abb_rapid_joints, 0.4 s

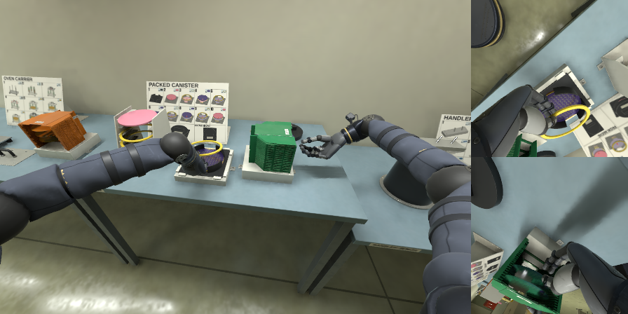R joints 73 64 -74 47 -43 82 -89, 614 -453 131, 42 91 0, 0 0 -100, 7, tips 15 35 124, 24 58 125, 6 58 125, -10 41 66, -22 39 60. L joints 88 15 -92 83 -120 61 51, 678 -47 119, 87 -41 -27, 24 -11 96, 0, tips 15 -39 124, 23 -54 125, 6 -53 125, -10 -43 56, -22 -42 50. Torso joints 653. Base. Head -17 38. Camera 134 -26 527, 75 -23 -62, -29 -96 0
T_ROB_R: MoveAbsJ [73.5,63.6,-74.3,47.0,-42.6,81.6,-88.9], vmax, fine, tool0;
T_ROB_R: g_MoveTo 7.5;
T_ROB_R: Set_thumb [14.9,35.3,124.0];
T_ROB_R: Set_index [23.6,57.9,125.0];
T_ROB_R: Set_middle [6.4,57.8,124.8];
T_ROB_R: Set_ring [-10.2,40.5,65.9];
T_ROB_R: Set_little [-21.6,38.8,59.5];
T_ROB_L: MoveAbsJ [87.6,14.7,-92.0,83.1,-120.4,60.8,51.3], vmax, fine, tool0;
T_ROB_L: g_MoveTo 0.0;
T_ROB_L: Set_thumb [15.3,-39.2,124.1];
T_ROB_L: Set_index [23.1,-53.6,125.3];
T_ROB_L: Set_middle [6.3,-52.8,125.5];
T_ROB_L: Set_ring [-9.9,-42.8,55.7];
T_ROB_L: Set_little [-21.7,-41.6,50.5];
Set_torso [652.9];
Set_base [0.0,0.0,0.0];
Set_head [-17.1,38.0];

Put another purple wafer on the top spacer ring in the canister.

T_ROB_R: MoveAbsJ [73.4,62.4,-74.2,44.9,-42.7,82.5,-90.0], vmax, fine, tool0;
T_ROB_R: g_MoveTo 7.7;
T_ROB_R: Set_thumb [15.0,35.1,124.0];
T_ROB_R: Set_middle [6.4,57.8,124.7];
T_ROB_R: Set_ring [-10.3,40.1,65.5];
T_ROB_R: Set_little [-21.3,38.9,59.6];
T_ROB_L: MoveAbsJ [87.5,14.7,-92.1,83.0,-120.5,60.7,51.2], vmax, fine, tool0;
T_ROB_L: g_MoveTo 0.5;
T_ROB_L: Set_thumb [17.3,-55.6,117.7];
T_ROB_L: Set_index [22.1,-46.7,122.5];
T_ROB_L: Set_middle [5.6,-44.7,121.5];
T_ROB_L: Set_ring [-10.1,-43.1,55.5];
T_ROB_L: Set_little [-21.0,-40.9,51.0];
Set_base [0.1,0.0,0.0];
